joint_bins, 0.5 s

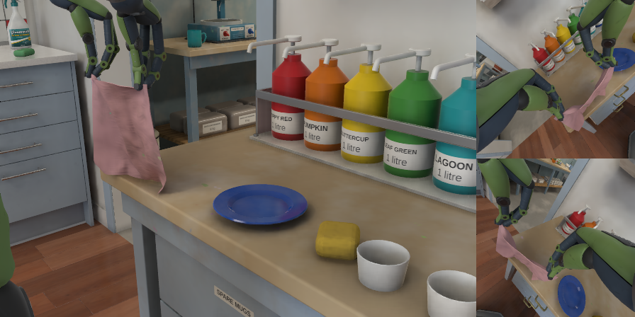R joints -87 23 -41 103 -20 41 35, 447 132 1076, 0 0 -100, 93 38 0, 0, tips 14 32 146, 23 42 144, 6 44 144. L joints -19 -20 -11 122 -22 44 -2, 437 294 1076, 0 0 -100, -97 25 0, 0, tips 14 -32 146, 23 -44 144, 6 -45 144. Torso joints 341. Camera 25 -624 1234, 60 72 -33, 77 -64 -1

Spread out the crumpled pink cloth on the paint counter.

119 127 124 128 123 134 142 1 128 128 128 128 128 128 128 128 128 126 125 126 126 132 133 120 0 128 128 128 128 128 128 128 128 128 128
